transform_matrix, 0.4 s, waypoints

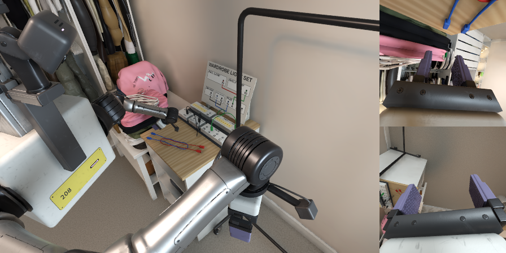R 603 13 496, 0 0 -100, 0 -100 0, 94. L -80 632 99, -78 5 -62, -4 -100 -4, 40. Base. Camera 639 -239 937, -38 68 -63, 91 40 -12
right matrix: 1.000 0.000 0.000 0.603 0.000 -1.000 0.000 0.013 0.000 0.000 -1.000 0.496; gripper: 0.094
left matrix: 0.622 -0.040 -0.782 -0.080 0.004 -0.998 0.055 0.632 -0.783 -0.037 -0.621 0.099; gripper: 0.040
base: 0.000 0.000 0.000

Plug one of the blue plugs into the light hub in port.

left matrix: 0.571 -0.077 -0.817 -0.087 -0.045 -0.997 0.063 0.631 -0.820 0.001 -0.573 0.070
